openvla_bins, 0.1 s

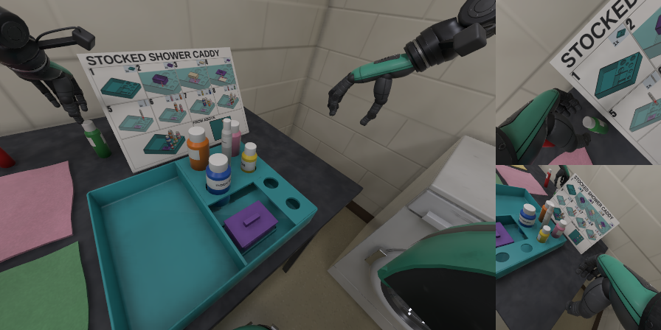R 242 -121 430, -10 73 68, -84 -43 33, 57, tips 15 11 124, 21 82 126, 4 83 125, -13 83 121, -28 85 109. L -424 -133 452, -9 73 68, 49 63 -61, 48, tips 15 -15 125, 21 -78 126, 4 -79 126, -12 -79 122, -27 -80 109. Base. Head -26 32. Camera 397, 10 -73 -68

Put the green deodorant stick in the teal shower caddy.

128 128 128 128 128 128 151 128 128 128 128 128 128 128 128 128 128 128 128 128 128 128 127 134 134 128 128 128 129 128 128 128 128 128 128 128 128 128 128 128 128 128 128 128 128 128 128 128 128
